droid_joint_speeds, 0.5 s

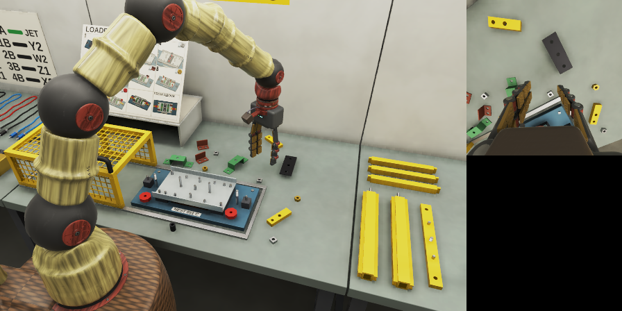R joints 29 23 25 82 0 51 1, 576 -303 899, -1 1 -100, -51 -86 0, 61. Torso joints 156. Camera -364 -461 1603, 77 22 -60, 25 -97 -2

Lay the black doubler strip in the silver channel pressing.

[0.08, 0.48, -0.18, -0.53, 0.01, 0.21, -0.92, 0.59, 0.000]
